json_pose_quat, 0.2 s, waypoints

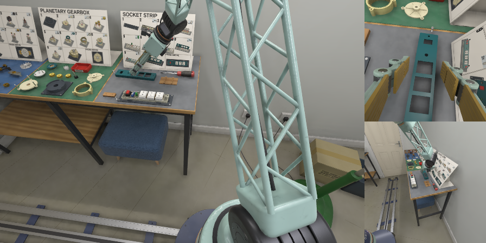R 927 163 61, 31 60 -74, 88 -47 -1, 70. Base. Camera 53 186 590, 61 -20 -77, -32 -95 0
{"arm": {"position": [0.927, 0.163, 0.061], "rotation": [0.190, -0.800, -0.479, -0.306], "gripper": 0.070}, "base": [0.000, 0.000, 0.000]}

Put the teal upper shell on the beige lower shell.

{"arm": {"rotation": [0.187, -0.801, -0.473, -0.315]}}
